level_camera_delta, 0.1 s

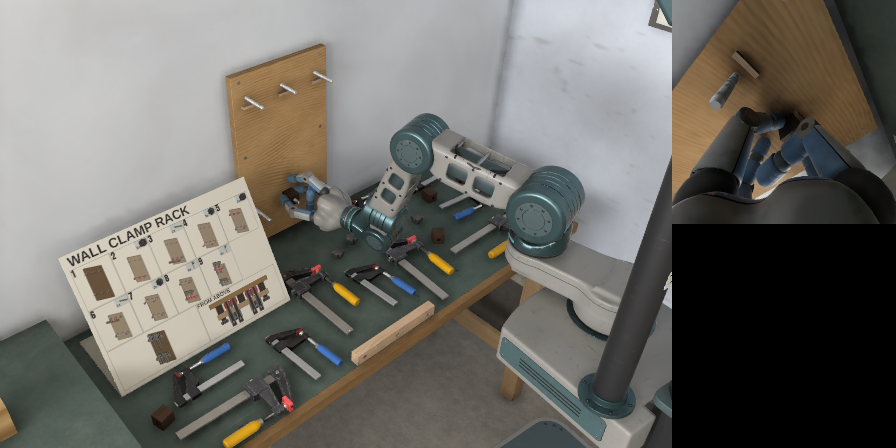R -96 993 1407, -79 2 62, -61 7 -79, 24, tips 0 -11 157, -23 0 98, 0 32 162, -41 0 157. Base. Camera 1119, 0 61 79, 100 0 0

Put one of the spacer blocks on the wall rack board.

R500500500500500500506t500496500i500500500m500503500r500500500
